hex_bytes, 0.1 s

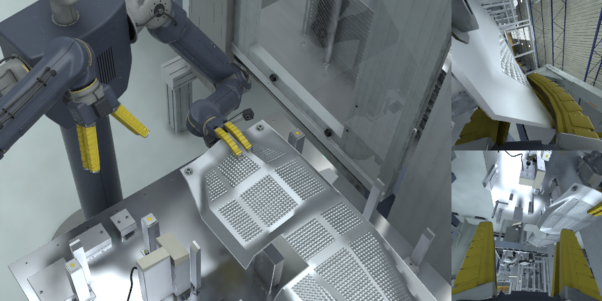R -203 1295 916, 37 85 -37, 71 0 70, 110. L 90 1484 1045, 48 -37 -80, -31 -92 25, 3. Camera 1874, 2 81 58, 100 -3 0

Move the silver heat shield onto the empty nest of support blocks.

8008008008008008000026DE82581D800800800FF4
